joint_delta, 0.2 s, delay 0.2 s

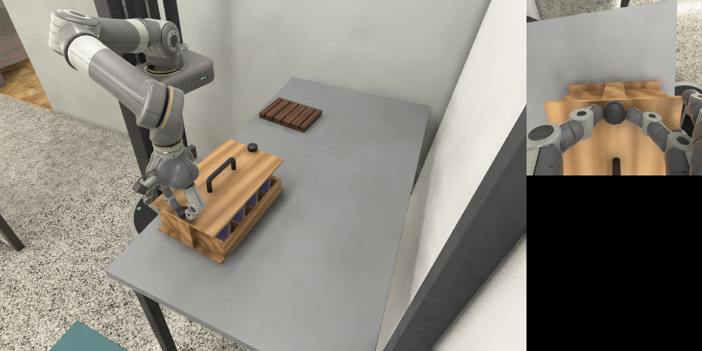R joints 71 69 75 74 -96 100 145, 605 -376 143, 0 0 -100, -100 -6 0, 29, tips 0 -27 176, 30 96 176, 0 26 178, -30 95 176. Torso joints 780. Base. Camera 1117 -679 741, -49 57 -66, 76 65 0

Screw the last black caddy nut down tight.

R501500500500500500502517t500491500i500517490m500508500r500519489 B500500500
